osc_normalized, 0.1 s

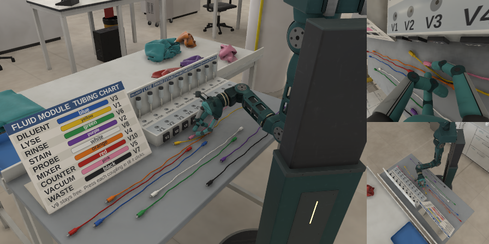R 265 308 918, -18 62 -76, 21 -74 -64, 27, tips 0 30 107, 16 9 152, -15 9 152. Base. Camera -768 463 1625, 84 -8 -54, -10 -99 0

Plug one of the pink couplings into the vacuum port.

[0.001, 0.014, -0.020, -0.005, 0.001, 0.105, 0.63, 0.000, 0.000, 0.000, 0.000, 0.000, 0.000, 0.000, 0.000, 0.000, 0.000, 0.000, 0.000]
